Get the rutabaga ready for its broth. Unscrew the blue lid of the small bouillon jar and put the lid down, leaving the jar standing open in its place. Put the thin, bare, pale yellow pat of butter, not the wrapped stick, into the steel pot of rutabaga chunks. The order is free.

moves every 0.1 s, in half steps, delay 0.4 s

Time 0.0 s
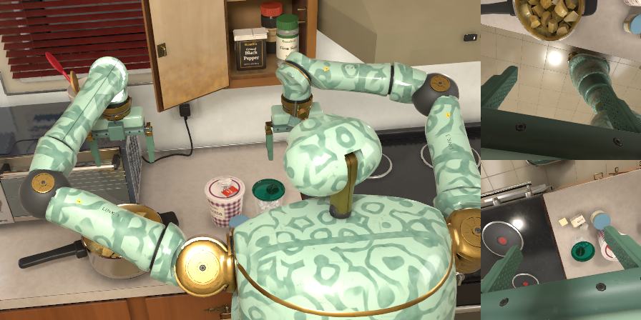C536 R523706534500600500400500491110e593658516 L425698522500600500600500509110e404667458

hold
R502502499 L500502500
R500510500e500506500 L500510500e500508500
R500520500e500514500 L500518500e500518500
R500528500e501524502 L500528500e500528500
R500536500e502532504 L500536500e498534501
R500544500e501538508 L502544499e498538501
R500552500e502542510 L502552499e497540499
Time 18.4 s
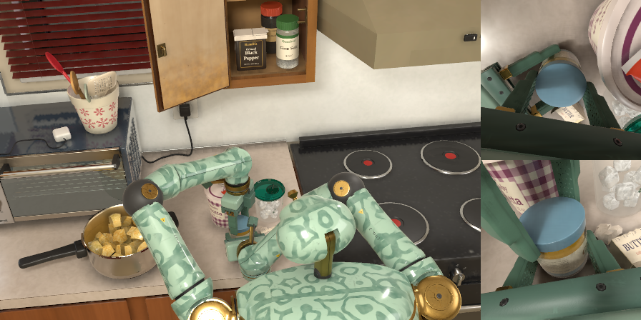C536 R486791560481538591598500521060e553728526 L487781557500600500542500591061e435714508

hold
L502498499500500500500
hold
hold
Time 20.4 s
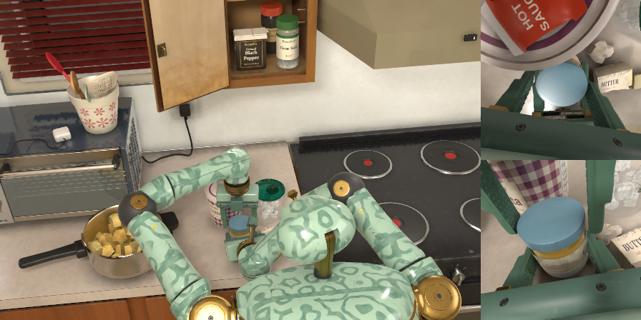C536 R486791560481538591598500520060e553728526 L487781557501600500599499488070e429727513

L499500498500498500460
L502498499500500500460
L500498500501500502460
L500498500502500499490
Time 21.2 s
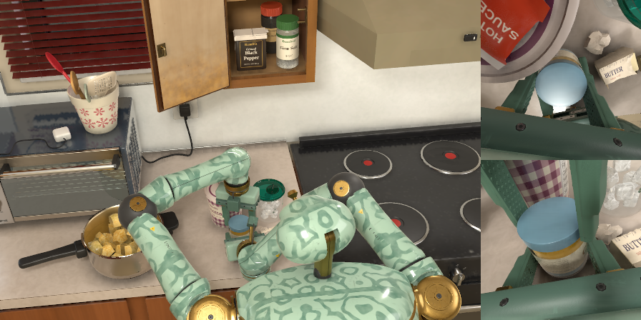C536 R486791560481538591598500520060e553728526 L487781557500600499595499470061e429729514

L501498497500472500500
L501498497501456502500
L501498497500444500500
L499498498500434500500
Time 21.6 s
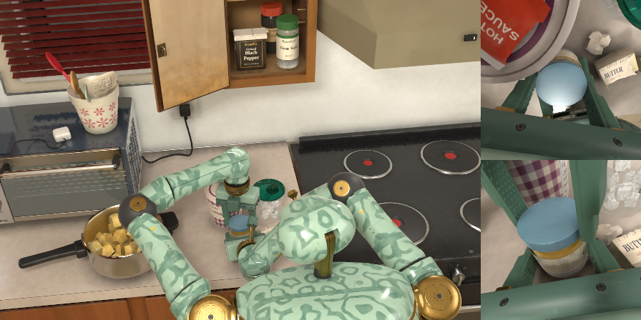C536 R486791560481538591598500521060e553728526 L487781557501600499596499470061e429729514

L500498500500428500500
L500498500500426500500
L500498500500426500500
L499498498500426500500
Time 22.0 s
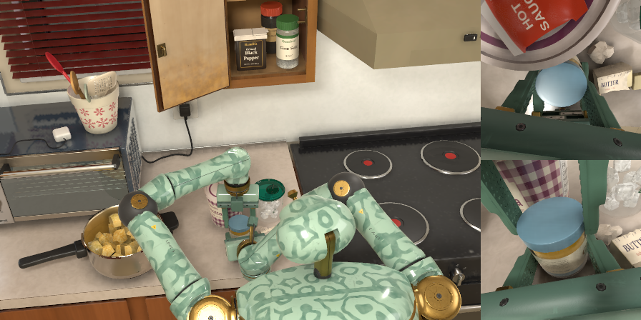C536 R486791560481538591598500521060e553728526 L487781557501600500600499500061e429726513

L499498498500430500500
L500496500500438500500
L498496501500446500500
L497496499500458500500
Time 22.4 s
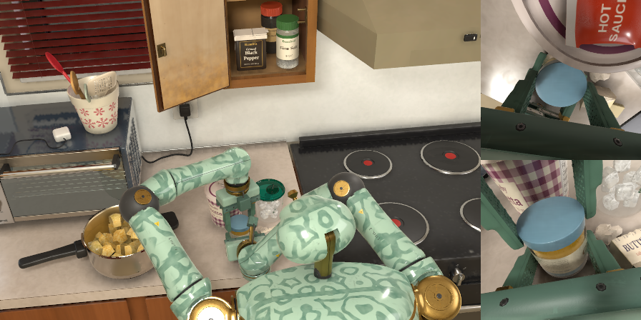C536 R486791560481538591598500521060e553728526 L487781557501600500585499552061e431720511

L499496498501470502500
L499498498499484503500
hold
L497500499500500500500
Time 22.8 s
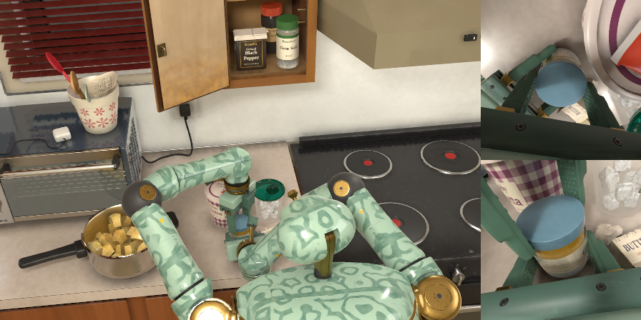C536 R486791560481538591598500521060e553728526 L487781557501600500552499585061e434715509

hold
hold
hold
L499498498
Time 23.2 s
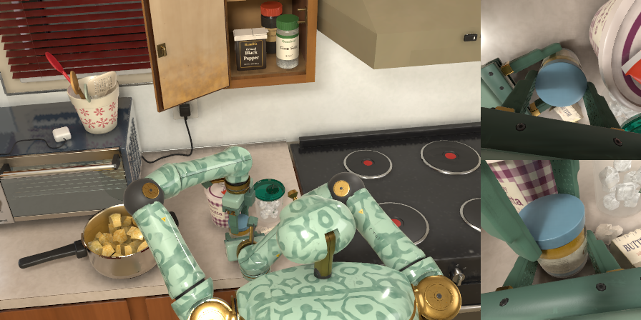C536 R486791560481538591598500521060e553728526 L487780557501600500539500592061e435713508

hold
L499496498
L499494498
hold
L500494500
L500492500
L502492499e499504503
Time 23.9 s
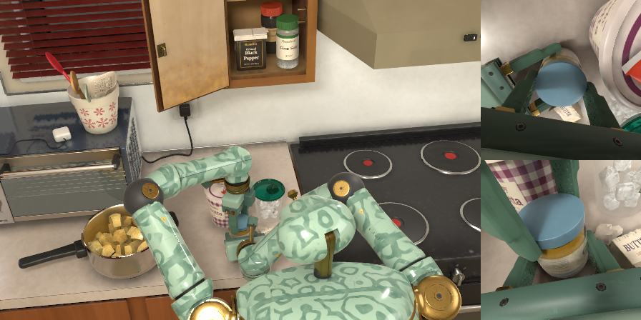C536 R486791560481538591598500521060e553728526 L487780557501600500539500592061e435713508

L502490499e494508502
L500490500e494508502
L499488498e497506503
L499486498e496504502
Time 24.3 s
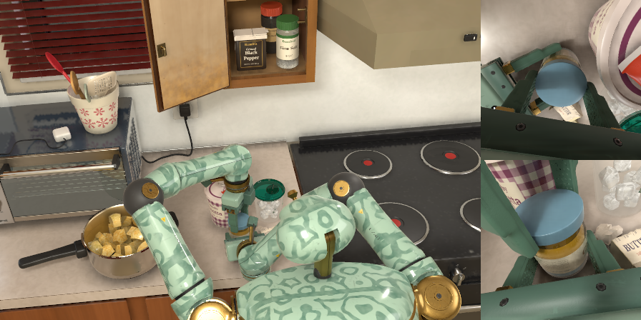C536 R486791560481538591598500521060e553728526 L487779558501600500539500592061e435713507

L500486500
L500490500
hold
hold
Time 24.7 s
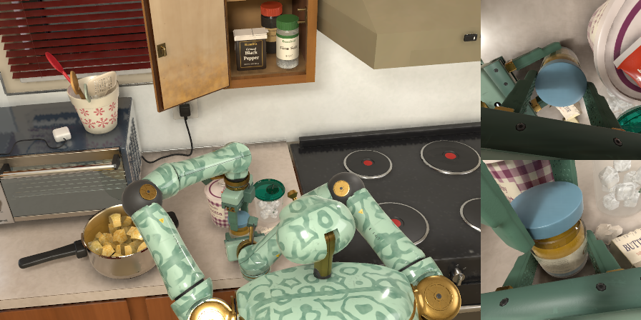C536 R486791560481538591598500521060e553728526 L487777557501600500539500592062e434714508

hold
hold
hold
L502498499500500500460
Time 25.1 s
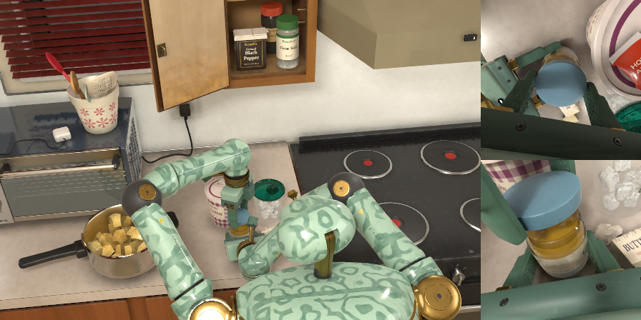C536 R486791560481538591598500521060e553728526 L487775558501600500539500592063e434714508

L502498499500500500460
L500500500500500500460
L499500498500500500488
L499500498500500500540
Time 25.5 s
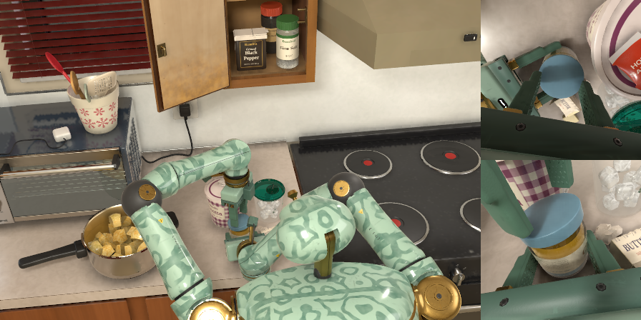C536 R486791560481538591598500521060e553728526 L487775558501600500540500592051e434714508

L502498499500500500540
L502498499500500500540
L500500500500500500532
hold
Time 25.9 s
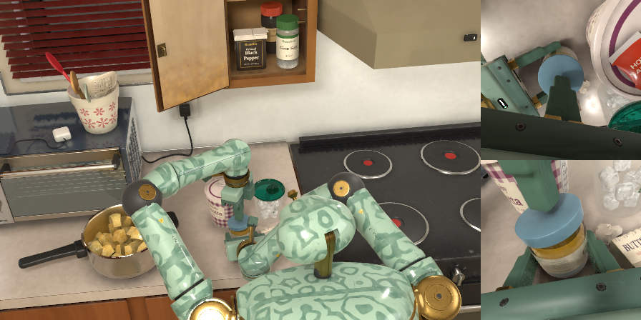C536 R486791560481538591598500521060e553728526 L487775558501600500540500592000e434714508

hold
L501498497
hold
hold
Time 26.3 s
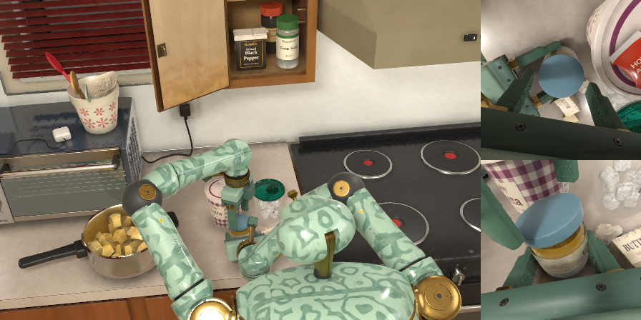C536 R486791560481538591598500521060e553728526 L487775558501600500540500592072e434714508

L500502500
L498506501
L498510501
L498512501
L498512501
